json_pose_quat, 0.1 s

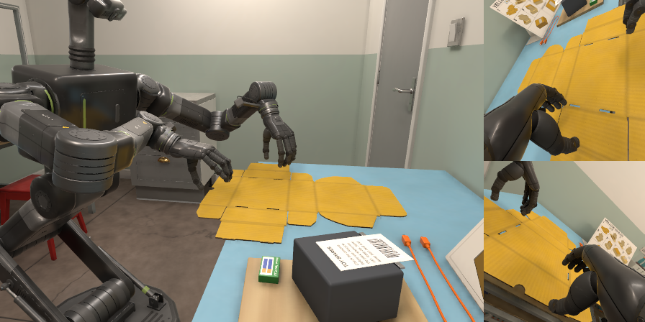R 432 44 49, 39 10 -92, 89 23 40, 68, tips 15 5 125, 21 88 125, 4 88 125, -12 89 122, -27 91 109. L 519 278 56, -5 1 -100, -82 57 5, 64, tips 15 -8 124, 21 -86 125, 4 -86 125, -12 -87 122, -28 -89 109. Base. Camera 841 -693 356, -39 87 -29, 91 41 0
{"right": {"position": [0.432, 0.044, 0.049], "rotation": [0.127, 0.599, 0.774, 0.162], "gripper": 0.068, "thumb": [0.015, 0.005, 0.125], "index": [0.021, 0.088, 0.125], "middle": [0.004, 0.088, 0.125], "ring": [-0.012, 0.089, 0.122], "little": [-0.027, 0.091, 0.109]}, "left": {"position": [0.519, 0.278, 0.056], "rotation": [0.019, 0.465, -0.885, -0.018], "gripper": 0.064, "thumb": [0.015, -0.008, 0.124], "index": [0.021, -0.086, 0.125], "middle": [0.004, -0.086, 0.125], "ring": [-0.012, -0.087, 0.122], "little": [-0.028, -0.089, 0.109]}, "base": [0.000, 0.000, 0.000]}

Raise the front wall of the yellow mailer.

{"right": {"position": [0.421, 0.049, 0.026], "rotation": [0.177, 0.586, 0.757, 0.228], "middle": [0.004, 0.089, 0.125]}, "left": {"position": [0.518, 0.263, 0.054], "rotation": [0.014, 0.388, -0.922, -0.012], "gripper": 0.068, "thumb": [0.015, -0.005, 0.124], "index": [0.021, -0.088, 0.125], "middle": [0.004, -0.088, 0.125], "ring": [-0.012, -0.089, 0.122], "little": [-0.028, -0.090, 0.109]}}
